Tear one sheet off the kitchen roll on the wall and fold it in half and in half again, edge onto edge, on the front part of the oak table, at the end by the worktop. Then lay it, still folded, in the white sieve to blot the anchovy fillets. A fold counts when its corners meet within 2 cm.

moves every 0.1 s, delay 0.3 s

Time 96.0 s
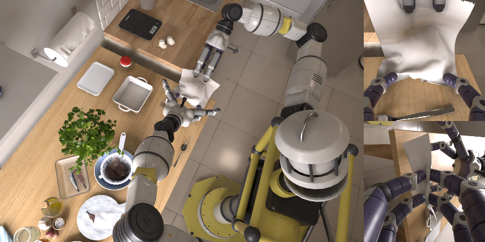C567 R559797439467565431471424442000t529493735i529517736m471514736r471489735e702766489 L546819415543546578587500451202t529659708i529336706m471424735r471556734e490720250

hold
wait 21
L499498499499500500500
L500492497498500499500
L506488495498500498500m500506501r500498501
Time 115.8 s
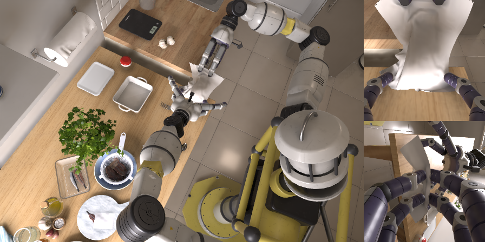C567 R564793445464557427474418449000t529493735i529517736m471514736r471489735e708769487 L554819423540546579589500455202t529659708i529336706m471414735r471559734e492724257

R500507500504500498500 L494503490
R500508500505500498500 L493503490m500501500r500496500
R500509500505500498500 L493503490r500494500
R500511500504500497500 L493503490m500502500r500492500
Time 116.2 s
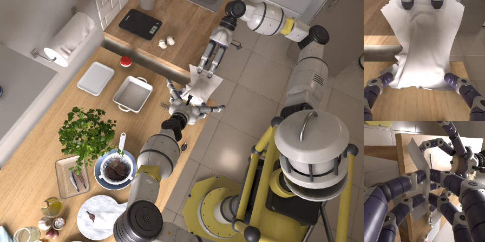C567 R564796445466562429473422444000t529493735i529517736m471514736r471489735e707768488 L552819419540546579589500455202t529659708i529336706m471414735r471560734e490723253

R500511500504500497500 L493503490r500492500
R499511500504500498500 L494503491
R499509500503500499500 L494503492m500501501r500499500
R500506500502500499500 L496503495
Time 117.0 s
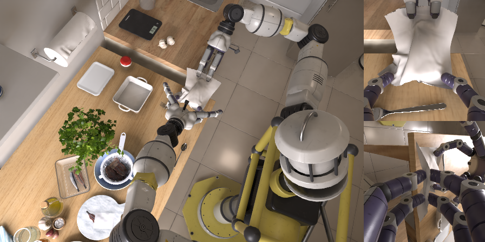C567 R564804445469571437469430436000t529493735i529517736m471514736r471489735e705767488 L548819412540546579589500455202t529659708i529336706m471416735r471552735e488722246

hold
hold
hold
hold
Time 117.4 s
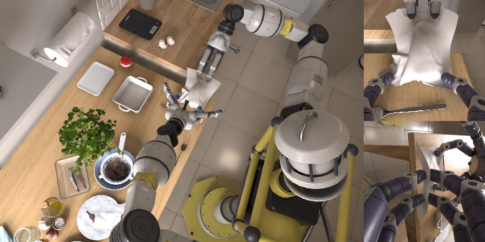C567 R564804445469571437469430436000t529493735i529517736m471514736r471489735e705767488 L548819412540546579589500455202t529659708i529336706m471416735r471552735e488721246

hold
hold
hold
hold
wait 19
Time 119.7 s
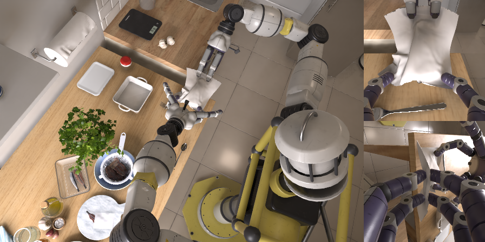C567 R564804445469571437469430436000t529493735i529517736m471514736r471489735e705767488 L548819412540546579589500455202t529659708i529336706m471416735r471552735e488721246

hold
hold
hold
hold
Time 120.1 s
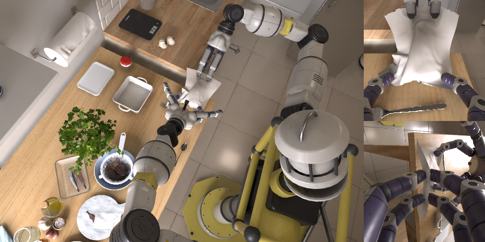C567 R564804445469571437469430436000t529493735i529517736m471514736r471489735e705767488 L548819412540546579589500455202t529659708i529336706m471416735r471552735e488721246

hold
hold
hold
hold
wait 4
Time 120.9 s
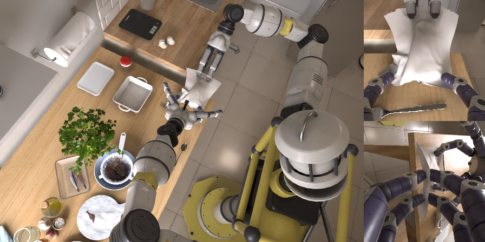C567 R564804445469571437469430436000t529493735i529517736m471514736r471489735e705767488 L548819412540546579589500455202t529659708i529336706m471416735r471552735e488721246

hold
hold
hold
hold
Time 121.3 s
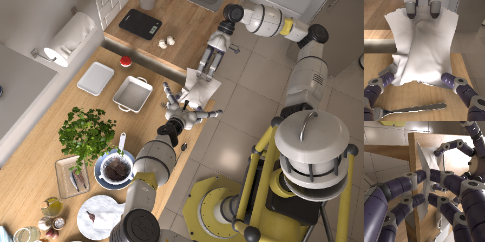C567 R564804445469571437469430436000t529493735i529517736m471514736r471489735e705767488 L548819412540546579589500455202t529659708i529336706m471416735r471552735e488721246

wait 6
Lt500499501m500490500r500517501
Lm500487499
Lm500484498r500517501
Lm500487498r500517500
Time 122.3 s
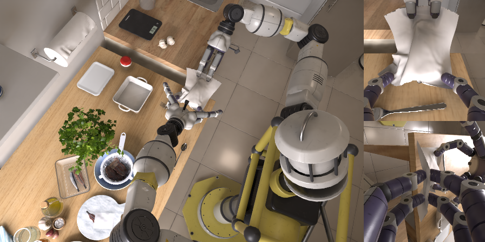C567 R564804445469571437469430436000t529493735i529517736m471514736r471489735e705767488 L548819412540546579589500455202t529659708i529336706m471416735r471552735e488721246

Lr500517500
Lt500501499m500498501r500517499
Lm500503502r500517499
Lm500505502
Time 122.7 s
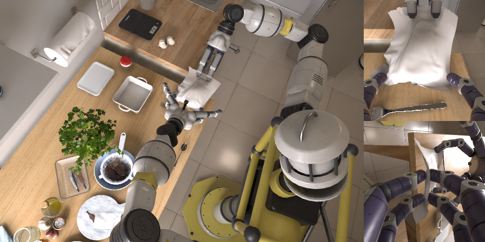C567 R564804445469571437469430436000t529493735i529517736m471514736r471489735e705767489 L547819412540547579589499455202t529658709i529336706m471398734r471568735e488721246

Lm500509503r500504500
Lm500511503r500493500
Lm500511502r500484500
Lr500483501
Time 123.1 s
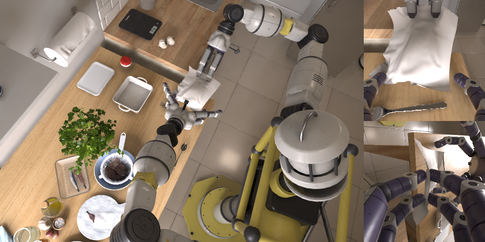C567 R564804445469571437469430436000t529493735i529517736m471514736r471489735e705767488 L547819412540547579589500455202t529659708i529336706m471398735r471583734e488720246

Lm500503499r500483500
hold
hold
hold
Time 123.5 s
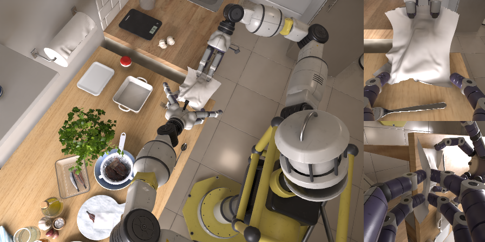C567 R564804445469571437469430436000t529493735i529517736m471514736r471489735e705767488 L548819411540547579589500454202t529659708i529336706m471406737r471572735e488721246

hold
hold
hold
hold
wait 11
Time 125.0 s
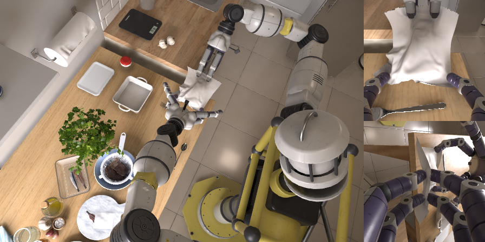C567 R564804445469571437469430436000t529493735i529517736m471514736r471489735e705767488 L548819411540547579589500454202t529659708i529336706m471406736r471565734e488721246

L500495500500499500500
L501487501
L504476503499498499500m500494500r500510501e509479499
L507472506m500493499r500512500e514473504
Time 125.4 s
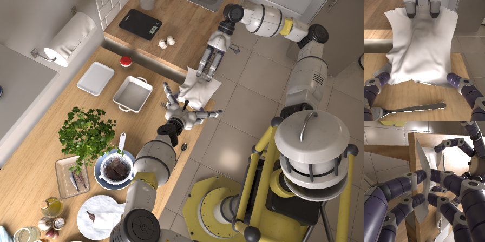C567 R564804445469571437469430436000t529493735i529517736m471514736r471489735e705767488 L548819411540547579589500454202t529659708i529336706m471406736r471565734e488721246

L508479510499499499500m500494499r500510500
L505491507
R500501500 Lr500502500
hold
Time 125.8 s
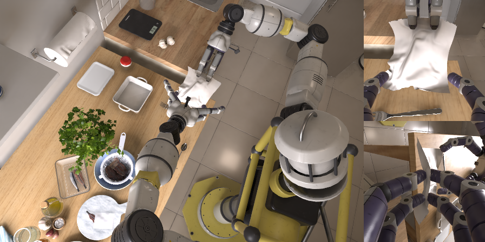C567 R564804445469571437469430436000t529493735i529517736m471514736r471489735e705767489 L549810413539547579590498457202t529659708i529336706m471402736r471570735e491714246

L500500500500500500500
hold
R500501501 L508497511
R498502501500499500500 L520492528499500498500
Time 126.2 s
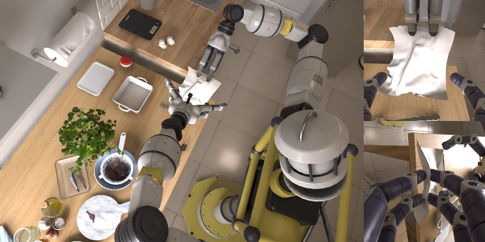C567 R564804445469571437469430436000t529493735i529517736m471514736r471489735e705767488 L551808415539547579590498457202t529659708i529336706m471400735r471574735e493711248

R498503502500500500500 L527496536
R499504502500502500500 L522507529499500499500
R499503500501503500500 L512515516
R499504499502504499500 L504520507
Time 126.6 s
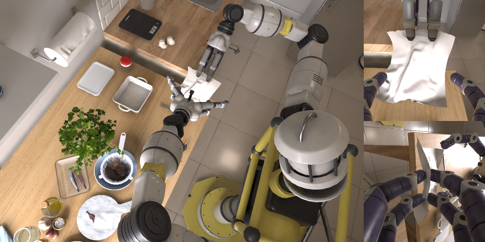C567 R563805445470571437469430436000t529493735i529517736m471514736r471489735e704767489 L554806420540547579590496457202t529659708i529336706m471399735r471575735e497709254

R499505500502505499500 L501520503
R499505500502504500500 L501516501
R500504500502503500500 L500511499
R500504500501503499500 L500509499
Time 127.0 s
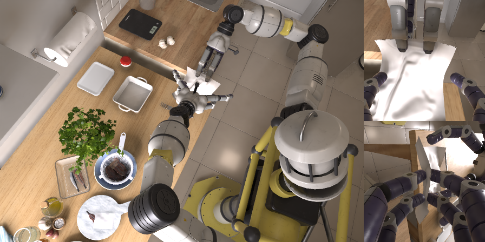C567 R563806446468572438467431436000t529493735i529517736m471514736r471489735e705767488 L560810429541548578590494456202t529659708i529336706m471399735r471575735e501713264

R500502500501503499500 L499506498
R500501500 L496502496
L493501492m500499500
L492501491m500498499
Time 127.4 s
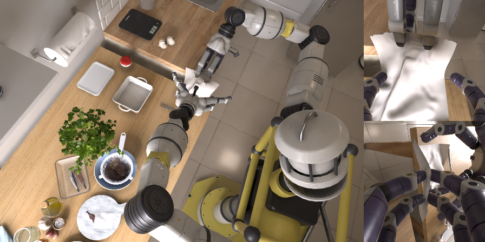C567 R562808446465574442462433436000t529493735i529517736m471514736r471489735e707768488 L561817429541547578590495457202t529659708i529336706m471399735r471575735e497720264

L492500491m500499500
L493500491
L493500491
L493500492
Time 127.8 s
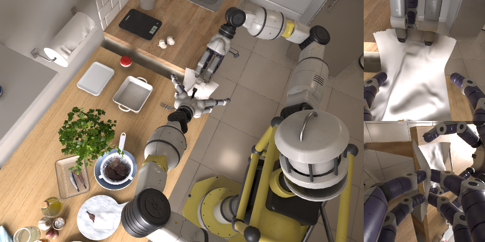C567 R562809446465575443461433437000t529493735i529517736m471514736r471489735e708768487 L559818427540547579590495457202t529659708i529336706m471399735r471575735e495721261

L493501492m500501500
L493501491
L492501491
L491500491
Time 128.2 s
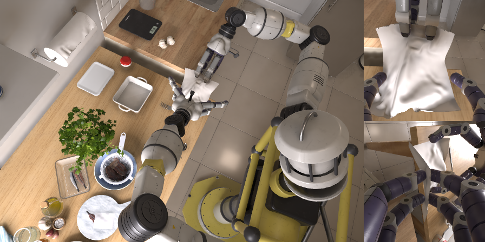C567 R562809446465574443461433437000t529493735i529517736m471514736r471489735e708768487 L555817422540547579590495457202t529659708i529336706m471398735r471575735e493721257

L492500492
L492500492m500500499
L492500492m500499499
L491500492
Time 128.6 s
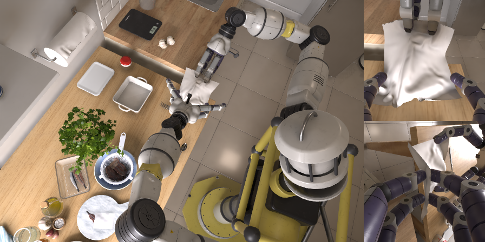C567 R562809446465574443461433437000t529493735i529517736m471514736r471489735e708768487 L552817418540547579590495457202t529659708i529336706m471399735r471575735e491720253

L492500492
L492500492m500500501
L492501492
L492501492
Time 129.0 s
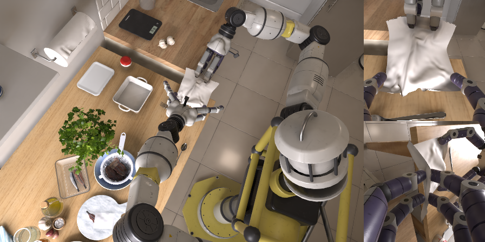C567 R562809446465574443461433437000t529493735i529517736m471514736r471489735e708768487 L549818415540547579590495457202t529659708i529336706m471399734r471575735e490719250

L493501492e496501491
L493501493e496501492
L495497495e499496494
L498492496500500500500m500500499e502490495
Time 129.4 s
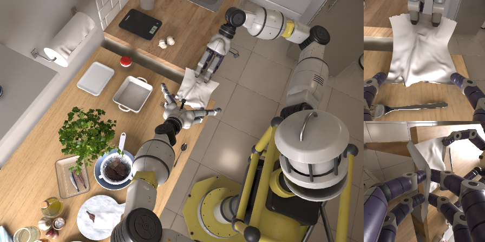C567 R562809446465574443461433437000t529493735i529517736m471514736r471489735e708768487 L545817411540547579590495457202t529659708i529336706m471399735r471575735e489718246

L502487496500500501500
L503483495500500502500
L502483495m500499500
L501485496501500501500
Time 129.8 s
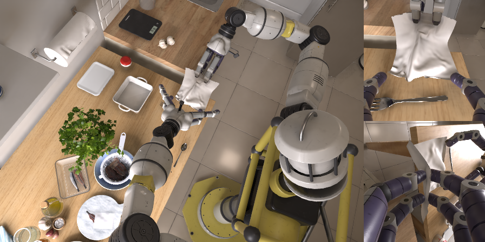C567 R562809446465574443461433437000t529493735i529517736m471514736r471489735e708768487 L543817409540547579590495457202t529659708i529336706m471399735r471575735e488717242

L501491498
L500496499
hold
hold
